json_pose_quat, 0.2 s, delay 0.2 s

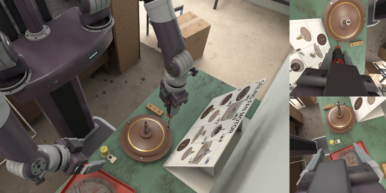R 373 -179 205, 4 57 -82, 100 -7 0, 94. L 473 123 203, 0 -1 -100, -92 38 0, 34. Base. Camera 679 -282 865, -38 47 -80, 78 63 0
{"right": {"position": [0.373, -0.179, 0.205], "rotation": [0.207, -0.697, -0.650, -0.220], "gripper": 0.094}, "left": {"position": [0.473, 0.123, 0.203], "rotation": [0.002, 0.557, -0.831, 0.002], "gripper": 0.034}, "base": [0.000, 0.000, 0.000]}

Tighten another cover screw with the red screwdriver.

{"left": {"position": [0.475, 0.123, 0.203], "rotation": [0.001, 0.790, -0.614, 0.001], "gripper": 0.023}}
